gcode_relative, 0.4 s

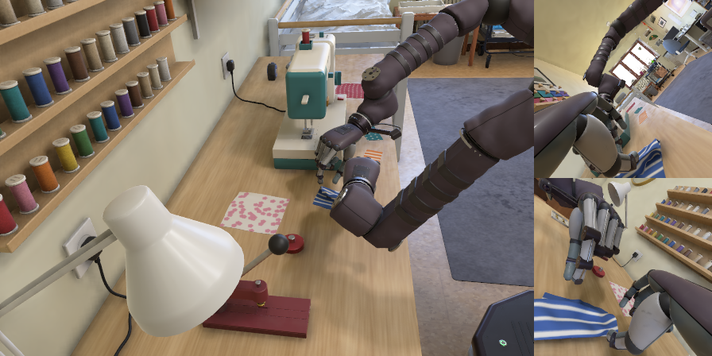R 741 -88 54, 34 26 -90, 60 68 42, 25, tips 15 13 140, 15 71 140, 7 35 80, -9 32 70, -22 31 63. L 653 -25 75, 8 -65 -76, 21 75 -62, 24, tips 15 -14 140, 15 -71 141, 6 -35 80, -9 -32 70, -22 -31 62. Camera 677 841 674, 20 -81 -55, -98 -19 -8

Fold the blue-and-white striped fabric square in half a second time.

T1 G91 G1 X0.0 Y0.1 Z0.0 A0.0 B0.0 C0.0 S24.8
T2 G91 G1 X-11.6 Y-1.9 Z5.0 A-5.2 B0.8 C20.4 S24.4
